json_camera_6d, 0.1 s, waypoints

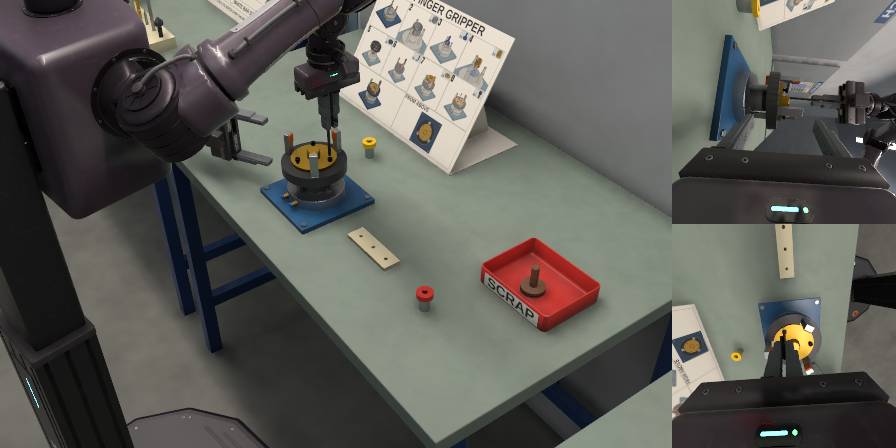R -12 -191 1464, 4 78 63, -84 37 -40, 4. L -146 -167 1582, 89 26 -38, -4 -78 -63, 86. Base. Camera 963, -4 -78 -63
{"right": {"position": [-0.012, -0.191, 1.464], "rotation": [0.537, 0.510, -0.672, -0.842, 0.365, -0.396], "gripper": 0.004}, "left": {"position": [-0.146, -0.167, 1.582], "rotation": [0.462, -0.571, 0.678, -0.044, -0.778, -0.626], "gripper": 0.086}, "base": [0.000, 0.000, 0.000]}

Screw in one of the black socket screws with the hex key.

{"right": {"position": [-0.009, -0.194, 1.468], "rotation": [0.993, 0.030, -0.111, -0.106, 0.625, -0.773], "gripper": 0.000}, "left": {"position": [-0.146, -0.166, 1.582], "rotation": [0.462, -0.573, 0.677, -0.051, -0.780, -0.624], "gripper": 0.086}, "base": [0.000, 0.000, 0.000]}
